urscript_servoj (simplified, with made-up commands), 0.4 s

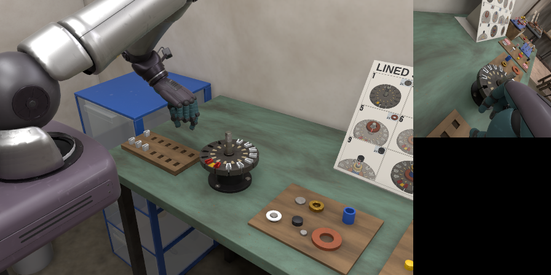R joints 5 70 54 92 95 -89 -26, 515 145 119, 0 -1 -100, 27 -96 1, 16, tips 15 25 124, 16 69 126, 6 43 74, -10 40 66, -22 39 59. Torso joints 826. Base. Camera -128 -538 592, 64 60 -48, 66 -75 -6
servoj([0.0794, 1.2150, 0.9425, 1.6075, 1.6526, -1.5524, -0.4546])
rq_move(213)
set_thumb([0.015, 0.025, 0.124])
set_index([0.016, 0.069, 0.126])
set_middle([0.006, 0.043, 0.074])
set_ring([-0.010, 0.040, 0.066])
set_little([-0.022, 0.039, 0.059])
set_torso([0.826])
set_base([0.000, 0.000, 0.0000])

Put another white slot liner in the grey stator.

servoj([0.0375, 1.1806, 0.9386, 1.7952, 1.3915, -1.3780, -0.6809])
rq_move(212)
set_index([0.015, 0.068, 0.126])
set_little([-0.021, 0.039, 0.060])
